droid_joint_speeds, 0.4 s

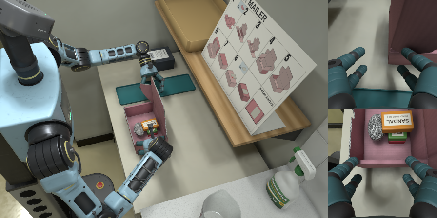R joints 11 27 -30 109 58 -81 37, 397 -50 878, 0 59 -81, 100 -1 0, 79, tips 18 -48 131, 19 47 131, -19 47 131, -19 -48 131. L joints 22 31 -10 69 90 -89 -2, 501 219 902, 5 -85 -53, -100 -4 -3, 61, tips 18 40 131, 19 -37 131, -19 -37 131, -19 37 131. Torso joints 763. Base. Camera 201 -649 1906, 24 58 -78, 95 -32 6

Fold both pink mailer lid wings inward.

[0.00, 0.00, 0.00, -0.01, 0.00, 0.00, 0.00, 0.25, 0.000, 0.000, 0.000, 0.000, 0.003, 0.001, 0.000, 0.000, 0.000, 0.000, 0.000, 0.000, -0.13, -0.03, -0.03, 0.39, -0.01, 0.02, 0.28, 0.41, -0.001, -0.003, 0.000, 0.000, 0.000, 0.000, 0.000, 0.000, 0.000, 0.000, 0.000, 0.000, 0.000, 0.000, 0.000, 0.000]
